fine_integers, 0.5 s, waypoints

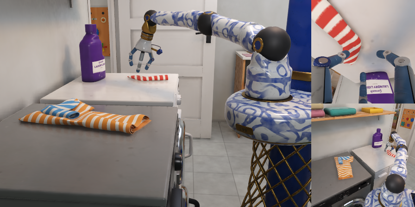R 59 -721 927, 11 -29 -95, 98 -13 16, 73, tips 0 -45 147, 39 22 147, -39 22 147. Camera 962 535 1181, -60 -75 -28, -78 63 -1
5904,-72146,92657,21550,18458,-1539,7346,0,-4485,14691,3878,2247,14674,-3859,2221,14687

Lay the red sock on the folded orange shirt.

4265,-73377,92254,21726,17704,-1666,7381,0,-4478,14692,3901,2269,14678,-3846,2276,14693
